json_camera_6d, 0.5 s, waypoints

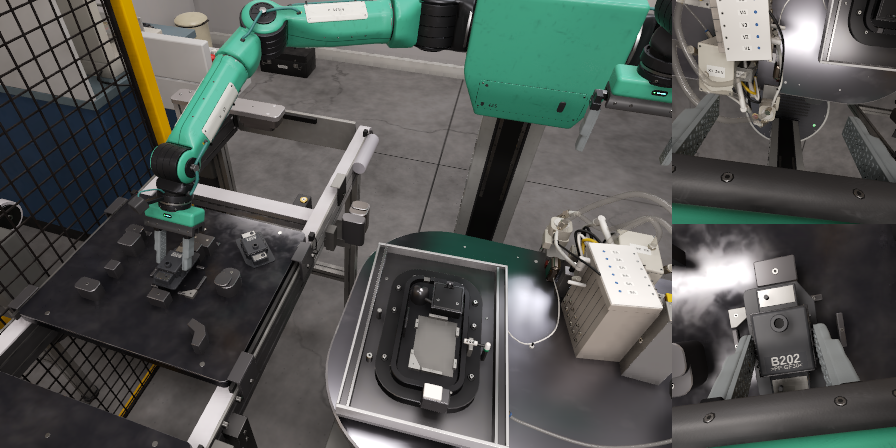R -341 76 961, -13 93 33, -95 -22 23, 51. L 444 -116 707, 1 71 70, -95 -22 23, 110. Camera 1681, -1 -71 -70
{"right": {"position": [-0.341, 0.076, 0.961], "rotation": [-0.286, 0.285, -0.915, -0.949, -0.218, 0.229], "gripper": 0.051}, "left": {"position": [0.444, -0.116, 0.707], "rotation": [-0.320, 0.665, -0.674, -0.947, -0.220, 0.232], "gripper": 0.110}}

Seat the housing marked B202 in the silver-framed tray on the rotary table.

{"right": {"position": [-0.271, 0.065, 0.919], "rotation": [-0.272, 0.289, -0.918, -0.954, -0.207, 0.217], "gripper": 0.042}, "left": {"position": [0.445, -0.116, 0.707], "rotation": [-0.320, 0.665, -0.674, -0.947, -0.222, 0.231], "gripper": 0.110}}
